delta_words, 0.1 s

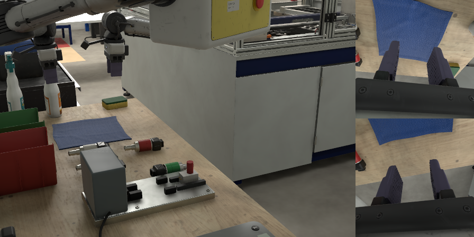R -230 388 1533, -5 100 -2, -35 0 94, 45. L -437 389 1457, 4 100 1, -36 1 93, 45. Base. Camera 604, -1 35 94, 100 2 0

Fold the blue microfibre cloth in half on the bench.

R right 1 down 26 away 1 tipright 1 L right 2 down 25 away 1 cw 1 B500500500
